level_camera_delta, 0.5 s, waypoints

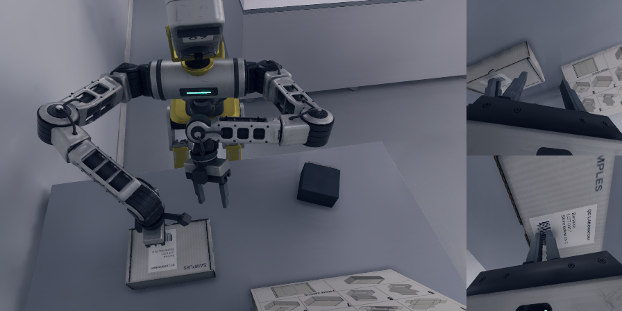R -194 798 281, 0 100 0, 15 0 -99, 9. L -46 714 349, 15 85 -51, 88 -35 -32, 66. Base. Camera 887, 1 82 57, 100 -1 0

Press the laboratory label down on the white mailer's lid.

R475451503499500499508 L528490499506467524511 B500500500
